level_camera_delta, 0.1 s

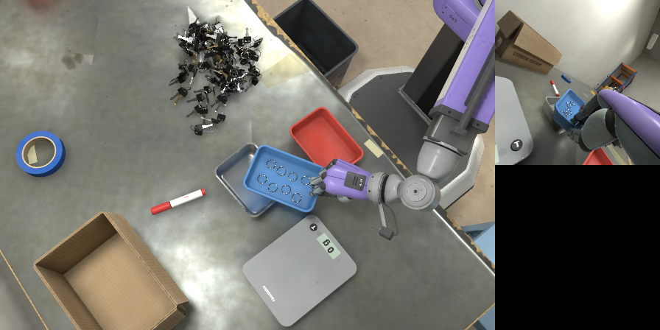R 163 1094 312, -39 91 13, -86 -42 29, 0, tips 16 40 122, 24 54 121, 8 52 123, -8 29 64, -17 31 57. Camera 1196, 1 95 32, 100 -1 0

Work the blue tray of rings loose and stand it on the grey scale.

R489500477499482501500t501513495i499497499m497489493r500500499l500500501
